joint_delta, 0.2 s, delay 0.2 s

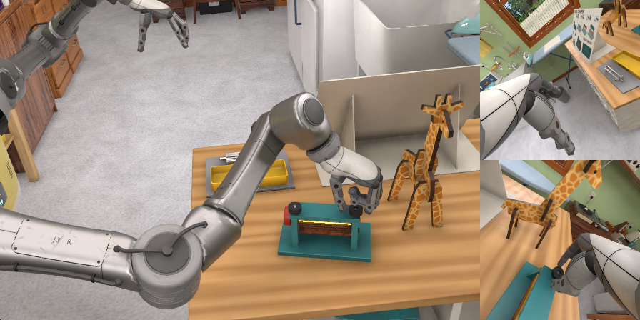R joints 69 32 -49 78 37 -92 72, 817 -166 115, 0 3 -100, 92 -40 -1, 17, tips 15 27 134, 16 74 135, 6 46 80, -11 43 71. L joints 15 82 22 130 82 -96 40, 490 464 266, 0 0 -100, -100 0 0, 104, tips 9 10 133, 25 -112 135, 6 -113 135, -11 -113 131. Torso joints 644. Camera 510 -903 758, 10 83 -55, 98 -17 -8

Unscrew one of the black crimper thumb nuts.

R495502509504502508475500t500500500i500500500m500500500r500500500 L499499501500500500500500
